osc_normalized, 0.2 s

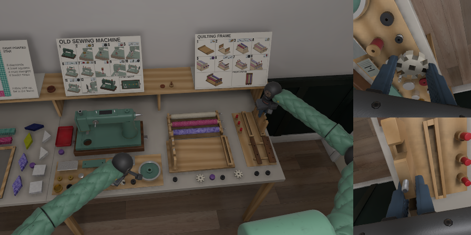R 911 -345 119, 0 1 -100, 0 100 1, 12. L 576 459 126, 13 16 -98, -79 62 0, 44. Base. Camera -58 310 1391, 61 -10 -78, -11 -99 4

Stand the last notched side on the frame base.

[-0.186, 0.203, 0.057, 0.000, 0.000, 0.000, 1.00, 0.000, 0.000, 0.000, 0.000, 0.000, 0.000, 0.38, 0.000, 0.000, 0.000]
